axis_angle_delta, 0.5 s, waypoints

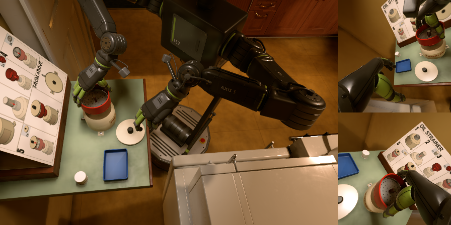R 485 -105 166, 0 -2 -100, 97 -24 1, 96, tips 14 -10 123, 22 114 119, 4 112 124, -13 106 121, -28 101 104. L 433 135 214, 1 0 -100, -95 32 -1, 83, tips 15 3 124, 24 -96 125, 7 -96 125, -10 -40 66, -22 -39 60. Base. Camera 716 389 879, -44 -30 -85, -66 74 8

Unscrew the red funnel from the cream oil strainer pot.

right position: -0.1 -0.5 -0.3; rotation: 0.02 0.03 1.00 43.7; gripper: 9.3; thumb: -0.1 3.1 0.4; index: -0.2 -1.3 0.4; middle: 0.1 -1.6 0.3; ring: 0.2 -0.9 0.2; little: 0.0 0.2 -0.1
left position: 0.1 -0.1 0.0; gripper: 8.3; thumb: 0.0 0.0 0.0; index: 0.0 0.0 0.0; middle: 0.0 0.0 0.0; ring: 0.0 0.0 0.0; little: 0.0 0.0 0.0
base: 0.0 0.0 0.0
